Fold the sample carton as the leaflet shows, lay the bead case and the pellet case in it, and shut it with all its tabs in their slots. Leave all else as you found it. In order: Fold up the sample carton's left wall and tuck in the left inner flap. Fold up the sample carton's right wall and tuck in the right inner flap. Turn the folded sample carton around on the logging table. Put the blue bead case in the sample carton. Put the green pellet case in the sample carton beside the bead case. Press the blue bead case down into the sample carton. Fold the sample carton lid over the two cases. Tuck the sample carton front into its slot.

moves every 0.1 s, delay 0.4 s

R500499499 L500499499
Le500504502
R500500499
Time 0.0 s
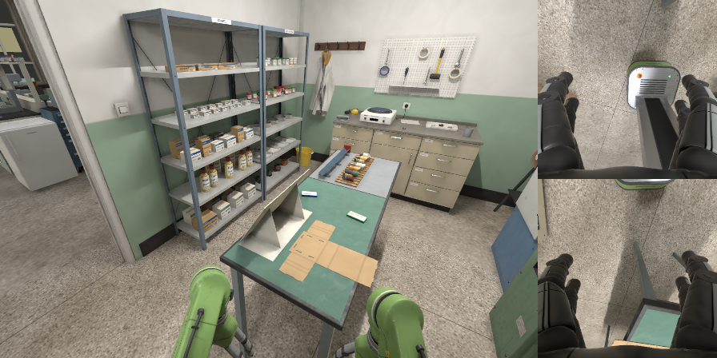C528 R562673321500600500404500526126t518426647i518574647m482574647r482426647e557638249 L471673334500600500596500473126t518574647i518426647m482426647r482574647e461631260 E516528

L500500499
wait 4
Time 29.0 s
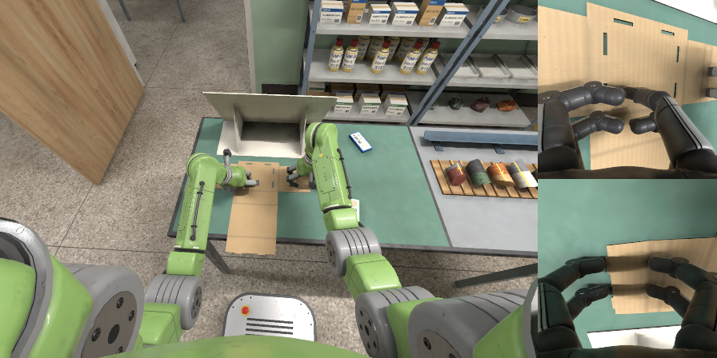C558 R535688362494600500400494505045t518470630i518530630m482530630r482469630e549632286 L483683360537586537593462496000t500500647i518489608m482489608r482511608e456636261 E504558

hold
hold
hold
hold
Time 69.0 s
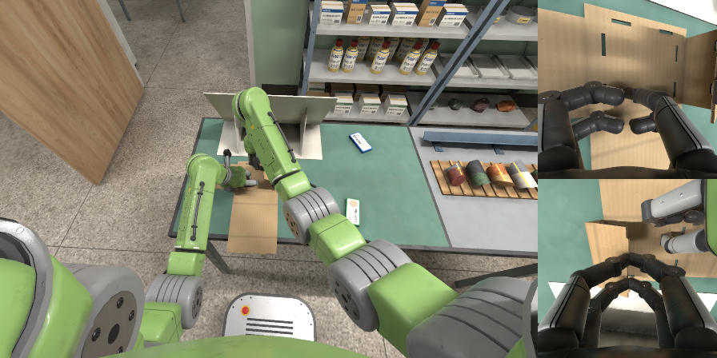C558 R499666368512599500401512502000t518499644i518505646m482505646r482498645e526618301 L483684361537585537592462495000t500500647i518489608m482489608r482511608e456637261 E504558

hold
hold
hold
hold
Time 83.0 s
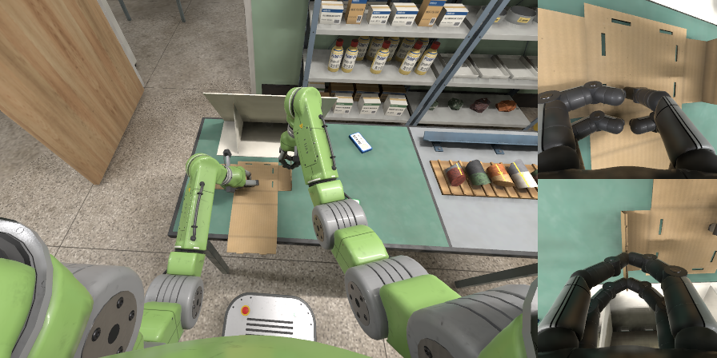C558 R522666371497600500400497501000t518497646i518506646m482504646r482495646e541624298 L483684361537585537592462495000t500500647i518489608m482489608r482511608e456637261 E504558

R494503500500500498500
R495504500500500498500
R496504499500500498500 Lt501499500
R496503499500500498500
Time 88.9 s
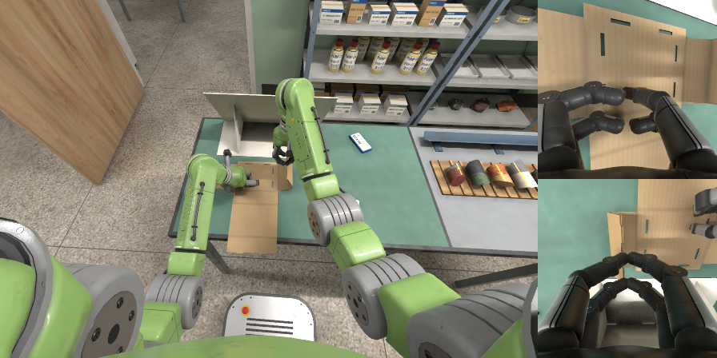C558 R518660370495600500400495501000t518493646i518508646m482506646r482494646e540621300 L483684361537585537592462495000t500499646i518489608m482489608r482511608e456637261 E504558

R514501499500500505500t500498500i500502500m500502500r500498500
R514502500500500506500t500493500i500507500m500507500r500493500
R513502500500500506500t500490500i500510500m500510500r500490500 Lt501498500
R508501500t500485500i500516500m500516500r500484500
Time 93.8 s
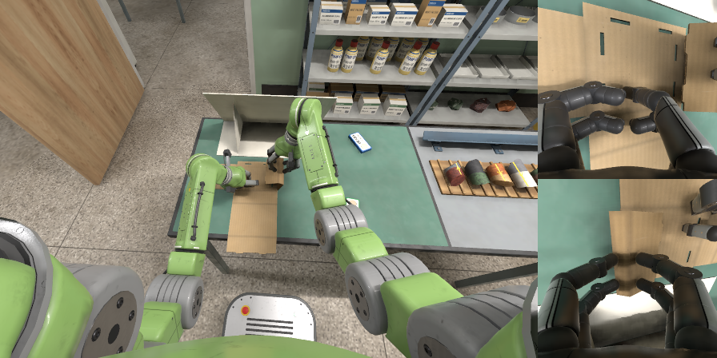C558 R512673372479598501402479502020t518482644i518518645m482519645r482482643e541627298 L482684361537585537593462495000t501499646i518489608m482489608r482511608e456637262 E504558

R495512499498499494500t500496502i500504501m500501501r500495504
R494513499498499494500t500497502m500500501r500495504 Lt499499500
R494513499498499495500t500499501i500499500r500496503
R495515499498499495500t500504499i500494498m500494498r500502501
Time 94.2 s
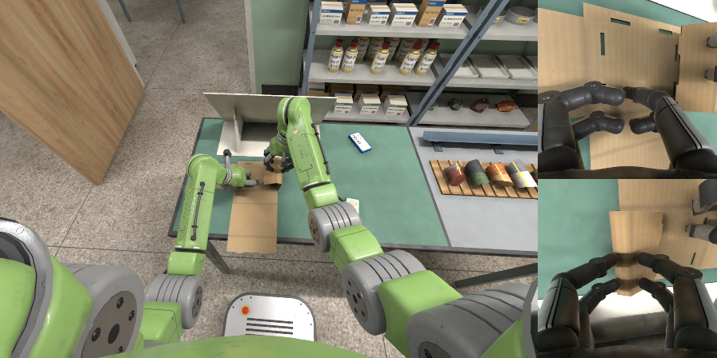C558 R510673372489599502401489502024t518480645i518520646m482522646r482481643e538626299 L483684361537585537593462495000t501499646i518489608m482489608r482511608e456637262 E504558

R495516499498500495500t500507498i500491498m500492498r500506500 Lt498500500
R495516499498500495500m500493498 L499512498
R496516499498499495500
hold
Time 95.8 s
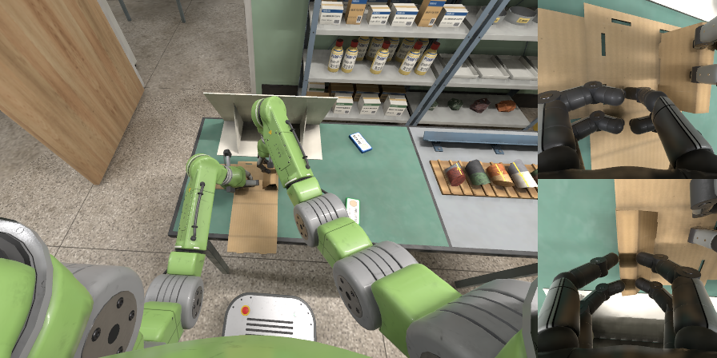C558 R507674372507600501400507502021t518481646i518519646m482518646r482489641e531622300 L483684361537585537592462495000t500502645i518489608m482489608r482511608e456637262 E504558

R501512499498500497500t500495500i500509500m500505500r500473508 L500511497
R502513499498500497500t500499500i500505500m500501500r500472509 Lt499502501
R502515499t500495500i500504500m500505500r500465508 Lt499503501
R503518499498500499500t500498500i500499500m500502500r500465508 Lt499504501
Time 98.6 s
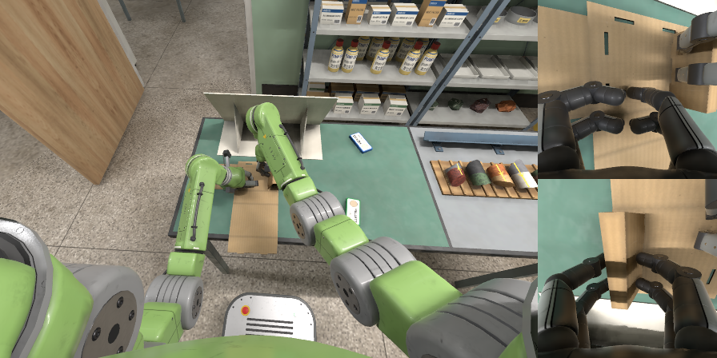C558 R507679371512599500401512502022t518476645i518514644m482514644r482476646e530622300 L482685361537585537592462495000t501506646i518489608m482489608r482511608e456637261 E504558

R501501500500500501500t500509498i500493499m500493499r500515495
R501502500499500502500t500507498i500493498m500493498r500513496 Lt501499500
Rt500504498i500495498m500495498r500509497 Lt500499501
Rt500501500i500498500m500498500r500505499
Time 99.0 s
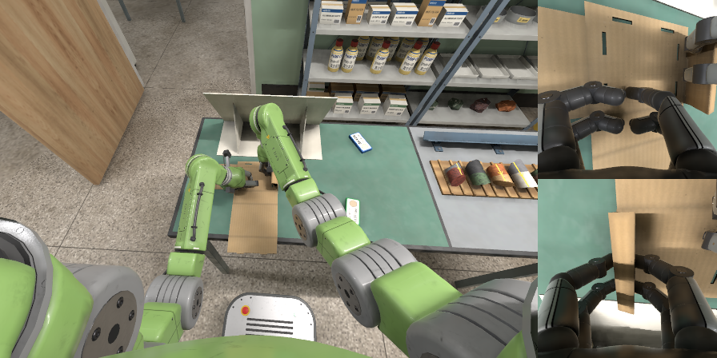C558 R508680371511599500401511502010t518482644i518508642m482508642r482482644e531623300 L482684361537585537592462495000t501503645i518489608m482489608r482511608e456637261 E504558

Rt500499500i500501500m500501500r500502499 Lt500498501
Rt500499501i500502501m500502501r500501500 L500510498
Rt500498501i500503501m500502501r500500501 Lt500498502
Rt500499500i500501500
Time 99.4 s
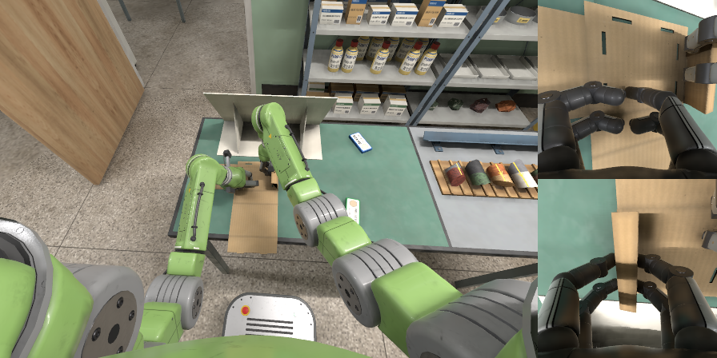C558 R508680371509600500400509502011t518482645i518509644m482509644r482483645e531623301 L483684361537585537592462495000t501503645i518489608m482489608r482511608e456637261 E504558

Rm500499500r500501500 Lt501495500
Rt500503499i500496499m500497499r500504499 Lt501494499
Rt500505499i500495499m500495498r500507498 L500511497t501494499
Rt500506499i500492498m500492497r500510497 L500510497t501494499
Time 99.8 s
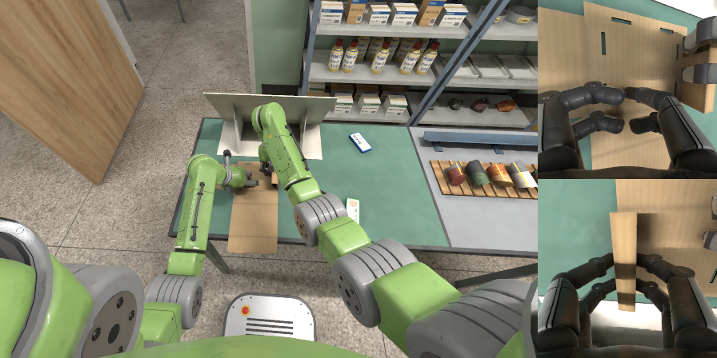C558 R508680371509600500400509502017t518480646i518512645m482512645r482480646e531623301 L483684361537585537592462495000t500502646i518489608m482489608r482511608e456637261 E504558

Ri500493498m500493498r500509497
R499502499500500499500t500503499i500497499m500497499r500506498
R499503499t500501500i500501500m500500501r500503499
R499504499500500499500t500499500i500502501m500502501r500501500
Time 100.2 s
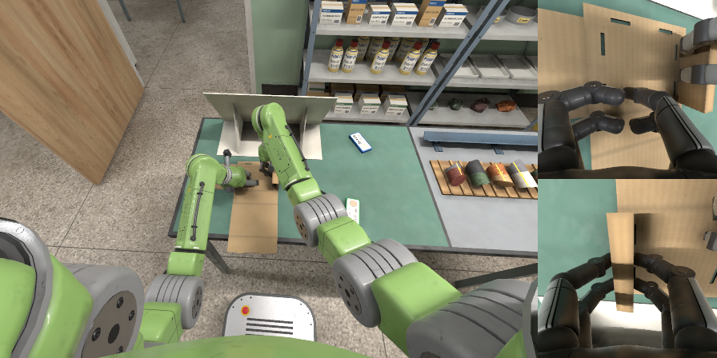C558 R508680371509600499400509502015t518481645i518511645m482511645r482481646e531623300 L483684361537585537592462495000t500500647i518489608m482489608r482511608e456637261 E504558

Rt500499501m500502501r500500501 L499510498
R499503500
Rt500501500m500500499r500501500
Rt500501499i500500499m500499500r500501499 Lt502496499
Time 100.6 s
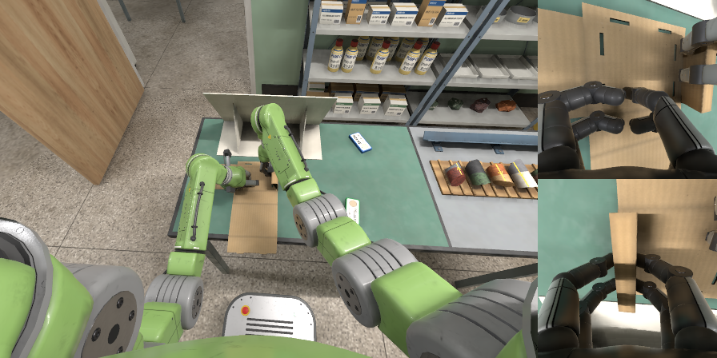C558 R508680371510600500401510502013t518482645i518510645m482510645r482482645e531623300 L483684361537585537592462495000t500499647i518489608m482489608r482511608e456637261 E504558

R499501500t500500499i500501499m500501500r500501499
Rr500500499
Ri500501500 Lt502497499
hold
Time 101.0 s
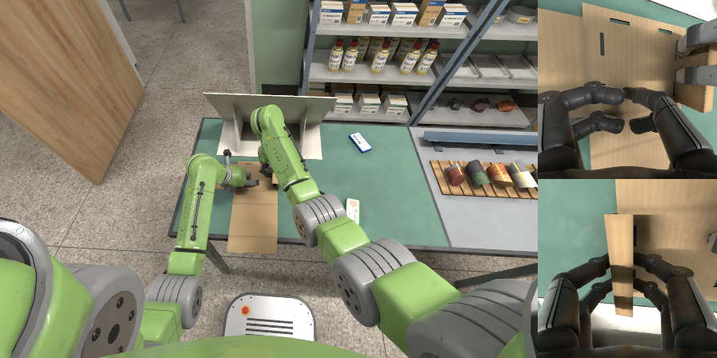C558 R508681371510599499401510502016t518480646i518511646m482511645r482480646e531623300 L483684361537585537592462495000t500499647i518489608m482489608r482511608e456637261 E504558

hold
R500501500r500502499
Rr500503499
Rm500499499
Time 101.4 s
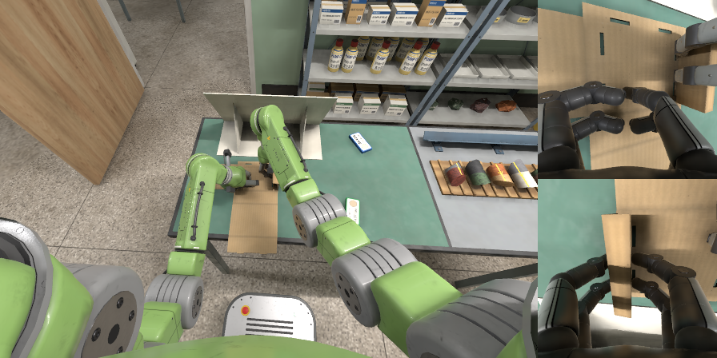C558 R508681371510599499401510502019t518478646i518513645m482513646r482478646e531623300 L483684361537585537592462495000t500500647i518489608m482489608r482511608e456637261 E504558

Rt500502499
Rr500503499
hold
Rt500502500r500504499
Ri500499500
Lt501497500
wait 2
R499501500t500501500i500501500m500500499r500503500
Rm500501500
R499502500t500501499r500502499
Rt500501499
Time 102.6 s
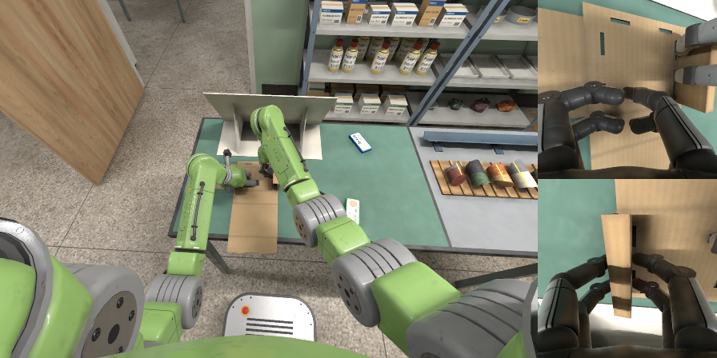C558 R508682371510599499401510502018t518479646i518513645m482513645r482479645e531623300 L483684361537585537592462495000t500500647i518489608m482489608r482511608e456637261 E504558

R499502500
R498502500
hold
R499501501t500501500
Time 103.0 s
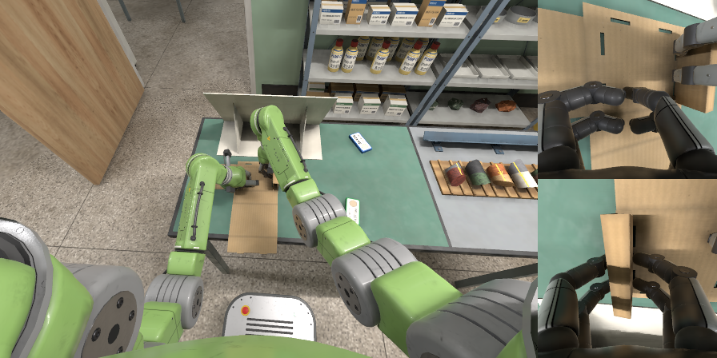C558 R508682371510599499401510502020t518478645i518514645m482514645r482478645e531623300 L483684361537585537592462495000t500500647i518489608m482489608r482511608e456637261 E504558

hold
Rr500503500
hold
hold
R499501500
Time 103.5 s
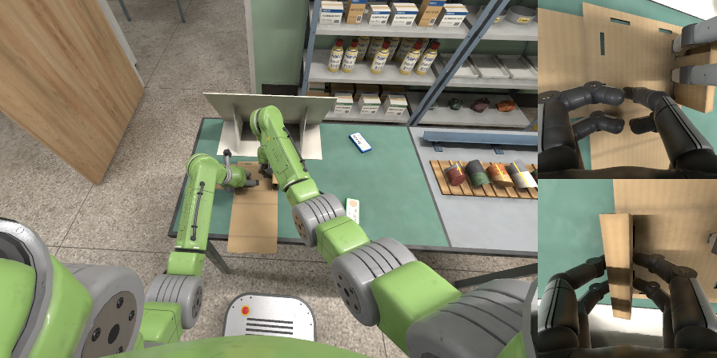C558 R507682371510599499401510502021t518478645i518514645m482514645r482478645e531623301 L483684361537585537592462495000t500500647i518489608m482489608r482511608e456637261 E504558

hold
R498501500r500504499
Rt500502499
R498501500
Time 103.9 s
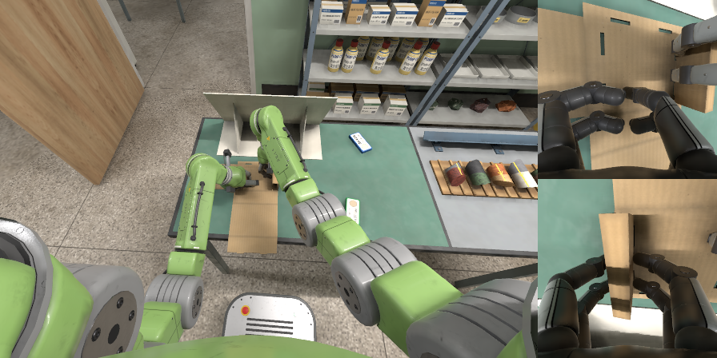C558 R507682371510599499401510502021t518477646i518514645m482514645r482478645e531623301 L483684361537585537592462495000t500500647i518489608m482489608r482511608e456637261 E504558

R497501500m500499500
Ri500499499
Lt501498500
Rr500505499
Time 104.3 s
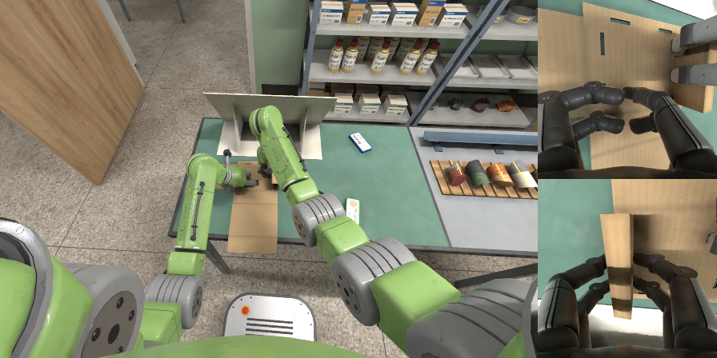C558 R507682371510599500401510502021t518477645i518515645m482515645r482478645e530623301 L483684361537585537592462495000t500500647i518489608m482489608r482511608e456637261 E504558

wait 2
R500500500500500501500t500503500 L498502498
R501499500500500502500t500500501i500502501m500500501r500502500 L496494498498500501500
R501499499500500502500t500502500i500496499m500495498r500505499 L495486499t501498499
R502498498500500502500t500505499i500490497m500489496r500509498 L494481499500501501500t500501500
Rt500507498m500487495r500511498 L492485498502506503500t499502500
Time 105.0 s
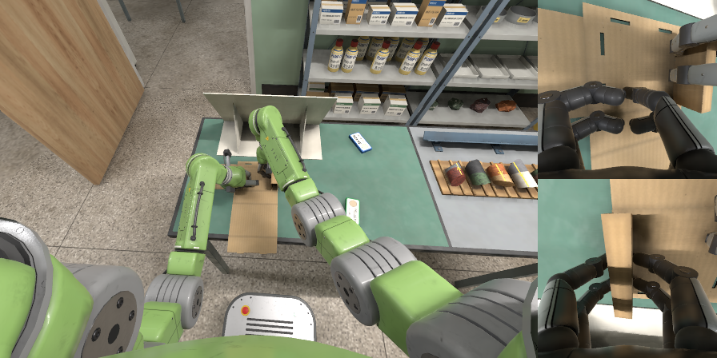C558 R507682371510600500401510502021t518477645i518514645m482515646r482478645e530623300 L482684360537586536593462496000t501500647i518489608m482489608r482511608e456637261 E504558

Rr500510497 L489491497504513505500
Rr500510497 L488495498504516505500
Rm500490496 L487496499504517505500
L487496499504517505500
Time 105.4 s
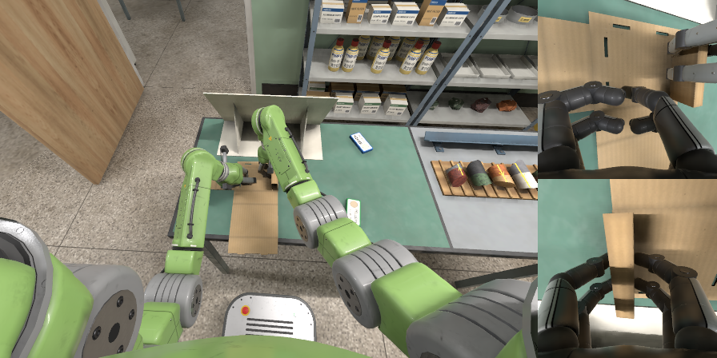C558 R507682370507600499400507502018t518479646i518513645m482513645r482479645e532624299 L480678359536587535593464492000t501499647i518489608m482489608r482511608e456635261 E504558

R500499499 L488496498504517505500
L488496498505517505500
R499499498 L488496498505518506500
R498499497 L488496498505517506500
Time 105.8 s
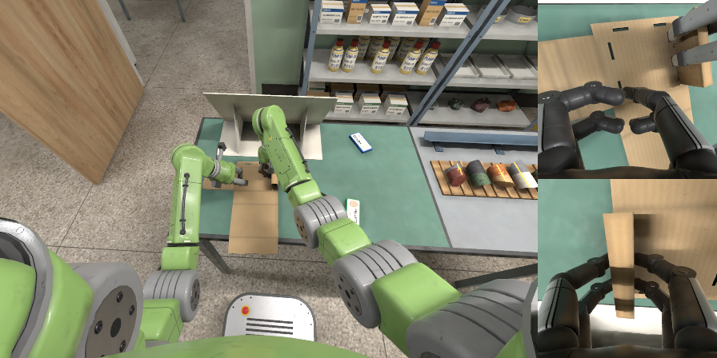C558 R507682370507600499400507502018t518479646i518513645m482513645r482479645e532624299 L474676359538587532591473467000t500500647i518489608m482489608r482511608e455635263 E504558

R496499496 L488496498504517505500
R495499495 L487496498504517505500
R494500495500500501500 L487496498505517505500
R492499494 L487496497505517505500
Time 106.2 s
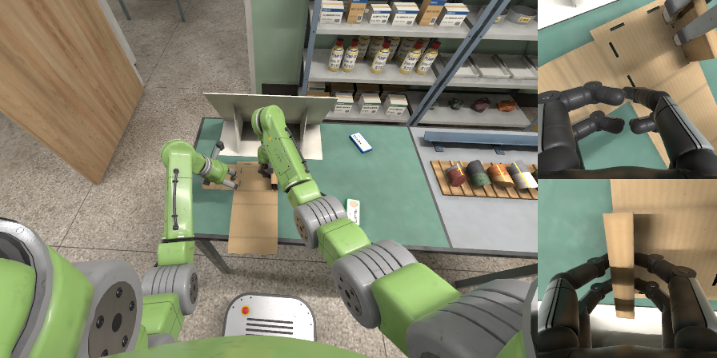C558 R507682370507600499400507502018t518479646i518513645m482513645r482479645e532623299 L469675358538588528581483443000t500500647i518489608m482489608r482511608e454634265 E504558

R491499494 L488496497504517505500
R491499493 L488495498504517506500
R491499493 L488495499504517506500
R490499493 L488495499504517505500
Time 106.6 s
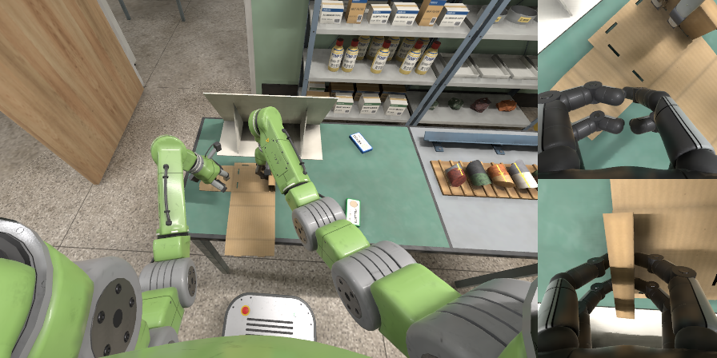C558 R504682368507600499400507502018t518479646i518513645m482513645r482480645e531624297 L463673357539589524564493424000t500500647i518489608m482489608r482511608e453633268 E504558

R489500492500501501500 L488495499505517505500
R488500491 L488496498505516505500
R488499491 L489496497505517505500
R488499492 L488496497504517506500
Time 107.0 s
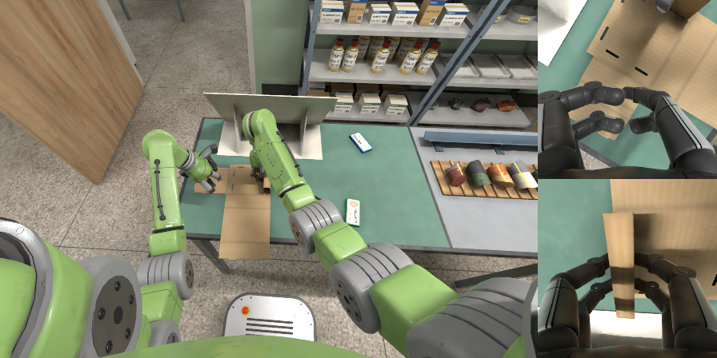C558 R499682366507600499400507502018t518479646i518513645m482513645r482480645e529624296 L457671357537591520543503410000t500500647i518489608m482489608r482511608e451632271 E504558

R489499492 L489496498504517505500
R489499492 L490497498505517504500
R489499493500501501500 L490498498505517504500
R489499493 L489498498504517503500
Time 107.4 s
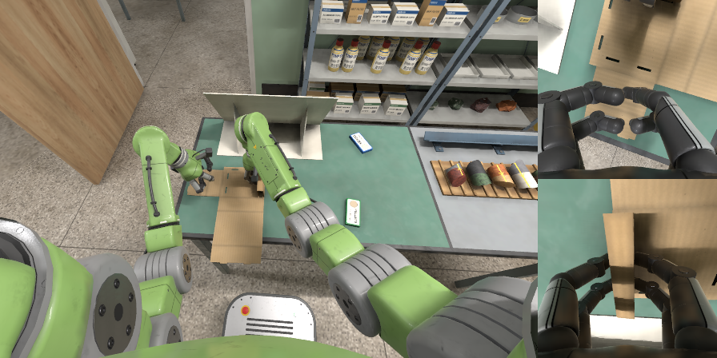C558 R494682362506600499400506503018t518479646i518513645m482513645r482480645e527625295 L452670356535592518518512402000t500500647i518489608m482489608r482511608e450632273 E504558

R490499492 L490499498504518502500
R491500492 L490500498504518502500
R492500493 L490501498504517502500e495503508
R492499493 L491500499504517502500
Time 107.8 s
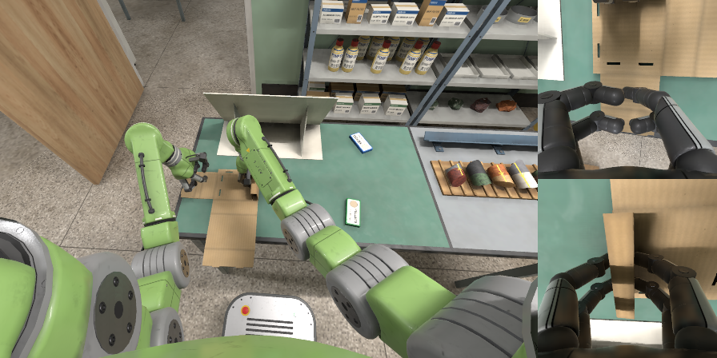C558 R489682360506600499400506504018t518479646i518513645m482513645r482480645e525625293 L447669356534593515492519402000t500500647i518489608m482489608r482511608e448631275 E504558

R493499494t500506498i500493498 L491500499504518502500
R495499496 L490499499504518501500
R497500496 L490499498504518501500
R498499497 L491499498505518502500
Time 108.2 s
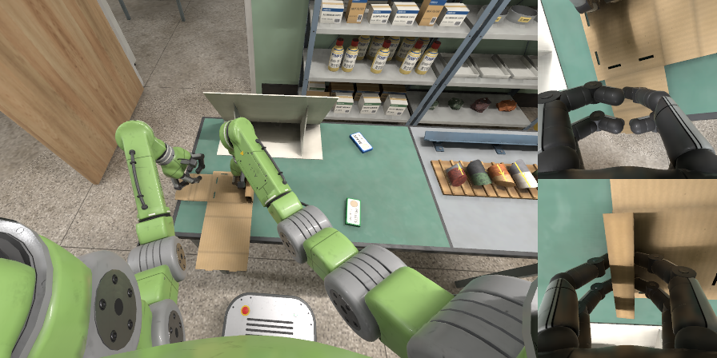C558 R485681357506600499400506504018t518479646i518513645m482513645r482480645e523625292 L443669355535593512466524409000t500500647i518489608m482489608r482511608e446631278 E504558

R499499497 L491500497505517502500
L491500498504517502500
L491500499504518502500
L491500499504518502500e496494506
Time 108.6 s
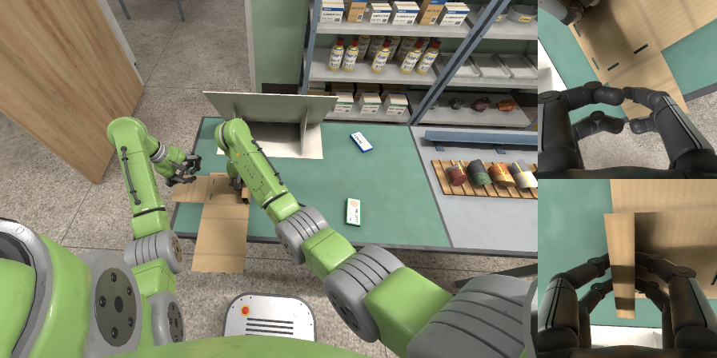C558 R483681356506600499400506504018t518479646i518513645m482513645r482480645e522625292 L438669355536593508443529423000t500500647i518489608m482489608r482511608e444630280 E504558

L491500498504518502500
Re500499501 L490499498505518502500e496493504
L491500497505517502500
Re500501501 L491500497504517502500e496493504
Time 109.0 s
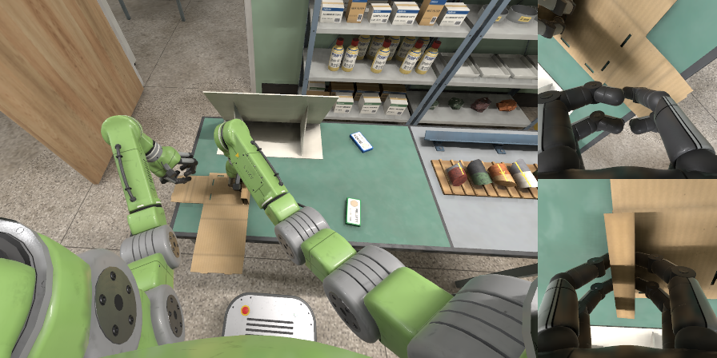C558 R482681355506600499400506504018t518479646i518513645m482513645r482480645e522625291 L434670355535593504424531443000t500500647i518489608m482489608r482511608e442629283 E504558

L491499498504518502500
L491499499504518502500
Re500500501 L491500499505518502500e496494505
L491499499505518502500
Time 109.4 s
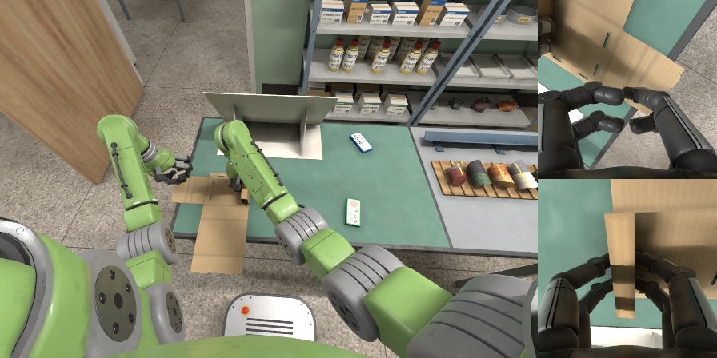C558 R483682355506600499400506504018t518479646i518513645m482513645r482480645e522626291 L429670354534594501411532467000t500500647i518489608m482489608r482511608e440627284 E504558

L492499498504516502500
L496499499503510501500
hold
hold
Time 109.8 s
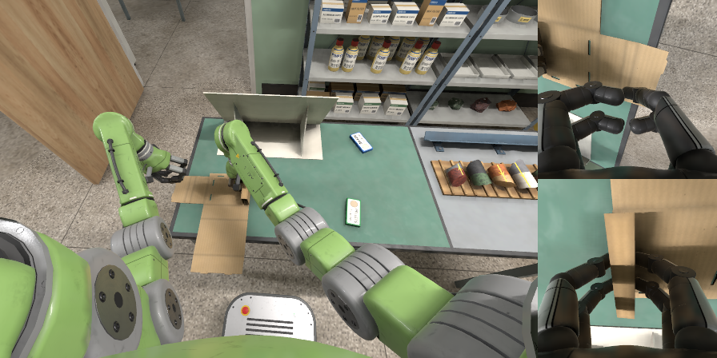C558 R483682355506600499400506504018t518479646i518513645m482513645r482480645e522626291 L425671354531595498405531494000t500500647i518489608m482489608r482511608e439624286 E504558

hold
hold
hold
L501498498
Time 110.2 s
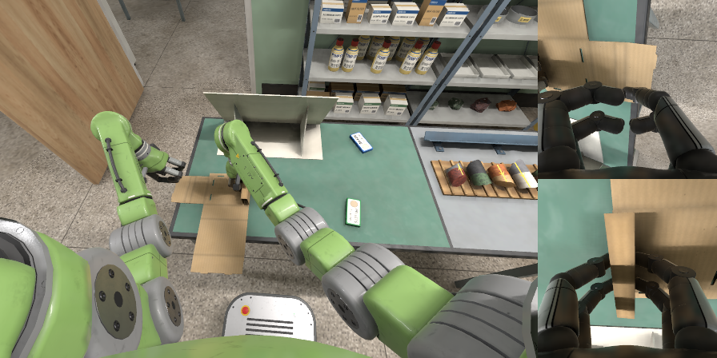C558 R483682355506600499400506504018t518479646i518513645m482513645r482480645e522626291 L424671354530595498405531503000t500500647i518489608m482489608r482511608e438625286 E504558

R501499498
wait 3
R502498499501500500500t500503499i500496499m500495498r500505499
R503498499503500500500t499500500i500499500m500499500r500501500
R504497497504500501500t500499500i500501500m500501500r500499500
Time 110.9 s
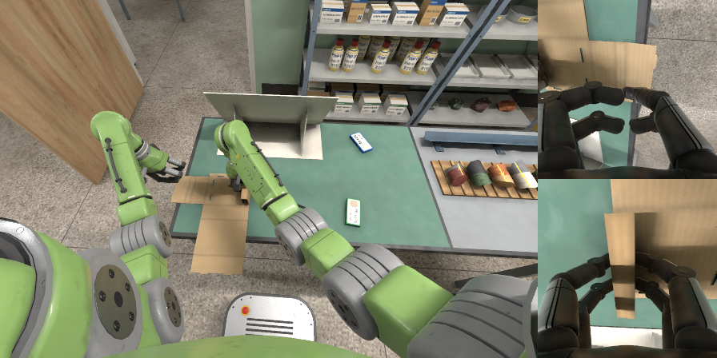C558 R483682355506600499400506504018t518479646i518513645m482513645r482480645e522626291 L424670354530595498405531503000t500500647i518489608m482489608r482511608e438625286 E504558

R503496495505500502500t500498500i500502500m500501500r500498500
R502496493506500502500t500498500i500502500m500502500r500498500
R502497491506500502500t500497500i500503500m500503500r500497500
R501498489507500501500t500494500i500512500m500512500r500493500
R501499489507500500500t500495501i500512501m500512501r500495501
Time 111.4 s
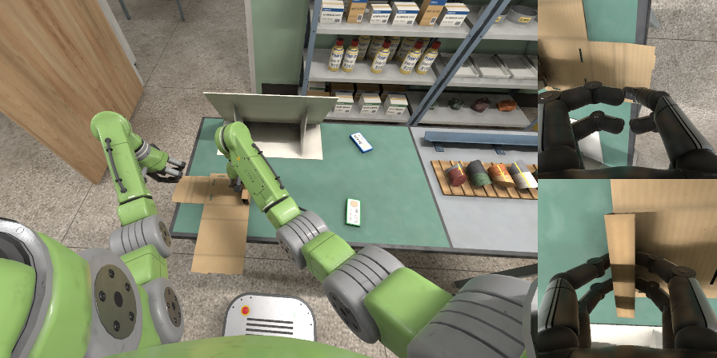C558 R483681355505600503400505504021t518478646i518514646m482515646r482478646e524629288 L424670354531595498405531503000t500500647i518489608m482489608r482511608e438625286 E504558

R500500491505500500500i500511501m500510501
R500501494503500500500
R501501496m500503500
R501500498
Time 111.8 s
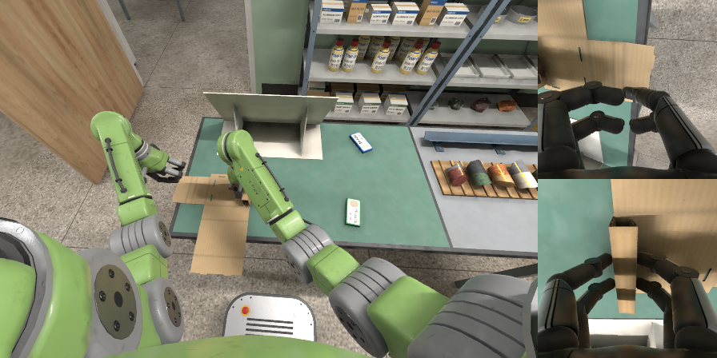C558 R483680351502599513400502504032t518473646i518521646m482521646r482474646e527634281 L424670354531595498405531503000t500500647i518489608m482489608r482511608e438625286 E504558

hold
hold
R501500499
R501503499
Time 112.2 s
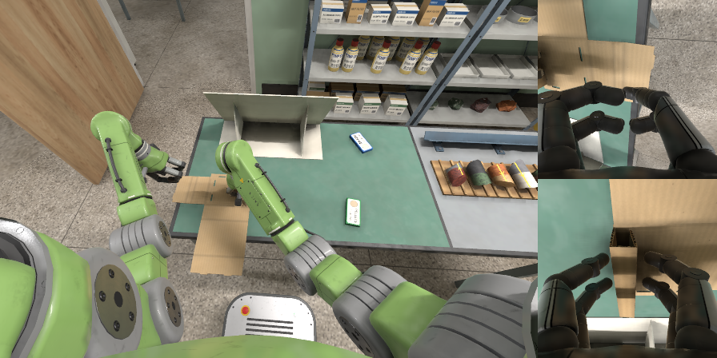C558 R483680350502599517400502504042t518471647i518528647m482528647r482471647e528636279 L424670354531595498405531503000t500500647i518489608m482489608r482511608e438625286 E504558

R501507499
R501509499
R501509499
R502509499
Ri500503502
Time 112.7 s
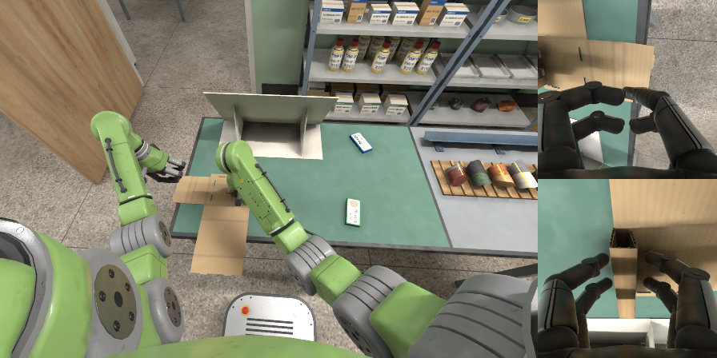C558 R483681350503599517400502504042t518471647i518529647m482529647r482471647e528636279 L424670354530595498405531503000t500500647i518489608m482489608r482511608e438625286 E504558

hold
Ri500504503
Ri500505504
Ri500506504
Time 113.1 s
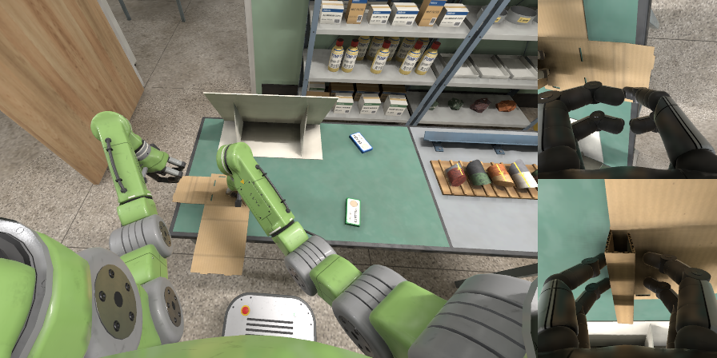C558 R483683351501599517400501504039t518471647i518526645m482529647r482471647e528636280 L424670354531595498405531503000t500500647i518489608m482489608r482511608e438625287 E504558

Lt500501500i500499501
Ri500507504 Lt502511504i500496511m500497511r500503511
Ri500508504 Lt507532508i500480531m500480531r500520531
Lt513556505i500454538m500454538r500546538
Ri500509504 Lt514560497i500444527m500444527r500556527
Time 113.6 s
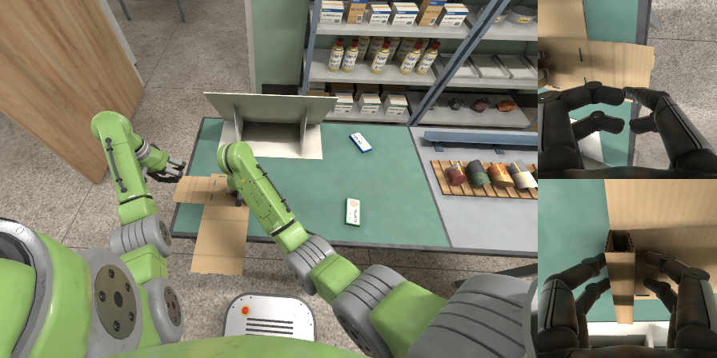C558 R483683351501599517400500504039t518471647i518526645m482529647r482471647e528636280 L424670354530595498405531503000t500500647i518489608m482489608r482511608e438625287 E504558

Ri500510504 Lt510539495i500459510m500459510r500541510
Lt507518495
Ri500511504 Lt503509496i500491498m500491498r500509498
Lt502506497i500494499
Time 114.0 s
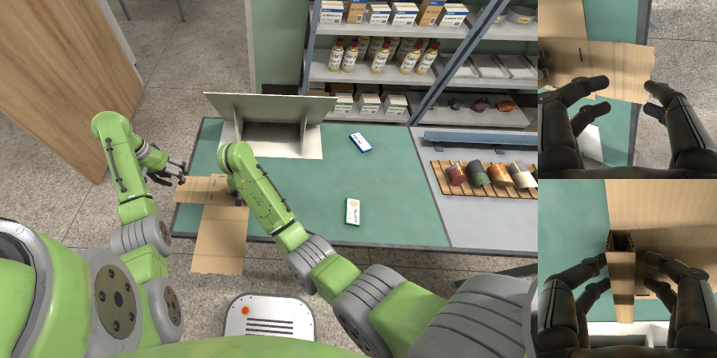C558 R483683351501599517400500504039t518471647i518526646m482529647r482471647e528636280 L424670354530595498405531503086t512551654i518450647m482450648r482550648e438625287 E504558

R503509498i500512504 L501500500t501501498i500501499m500501499r500499499
L501505500t500497500i500502501m500502501r500498501
R503508498i500513504 L501510499t500492501i500509502m500508502r500492502
L501512499t500495500i500503500m500503500r500497500
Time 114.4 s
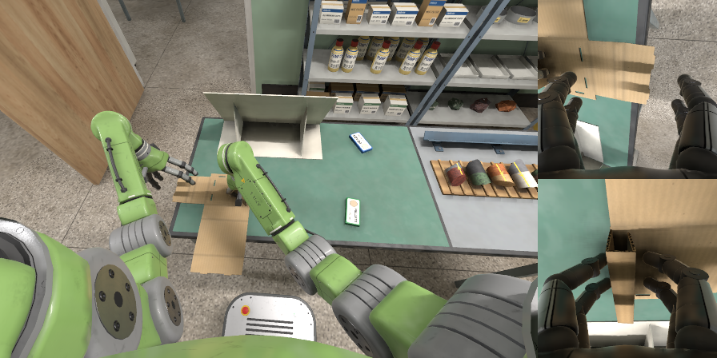C558 R483682351500599516400500504040t518471647i518526646m482529647r482471647e528636280 L424670354530595498405531503126t518572647i518428647m482428647r482572647e438625287 E504558

Ri500514504 L500511500t500494499i500506499m500506499r500494499
R502507498i500514503 L500511500500500499500t500492499i500508498m500508498r500492498
L501512500t500492499i500509499m500509499r500491499
Ri500514503 L501512501t500492500i500511500m500511500r500489500
